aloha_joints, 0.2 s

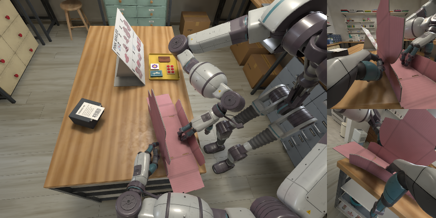R joints 80 32 -93 137 12 -105 96, 476 19 836, 9 0 -100, 100 -2 9, 119, tips 22 -14 152, 30 129 154, 6 131 155. L joints 79 29 -57 62 120 -91 -58, 700 89 841, -55 -26 -79, -3 95 -30, 0, tips 44 -96 117, 43 -124 153, 8 -50 80. Torso joints 457. Base. Camera 774 295 1574, -21 -52 -83, -96 29 6
[1.383, 0.504, -1.002, 1.087, 2.088, -1.586, -1.016, 0.00, 0.044, -0.096, 0.117, 0.043, -0.124, 0.153, 0.008, -0.050, 0.080, 1.402, 0.560, -1.615, 2.386, 0.210, -1.828, 1.679, 1.00, 0.022, -0.014, 0.152, 0.030, 0.129, 0.154, 0.006, 0.131, 0.155, 0.457, 0.000, 0.000, 0.000]

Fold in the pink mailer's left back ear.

[1.407, 0.483, -1.019, 0.993, 2.092, -1.623, -1.043, 0.00, 0.045, -0.096, 0.117, 0.040, -0.135, 0.150, 0.008, -0.050, 0.080, 1.399, 0.567, -1.602, 2.373, 0.246, -1.802, 1.671, 1.00, 0.022, -0.013, 0.152, 0.030, 0.130, 0.154, 0.006, 0.134, 0.155, 0.457, 0.000, 0.000, 0.000]
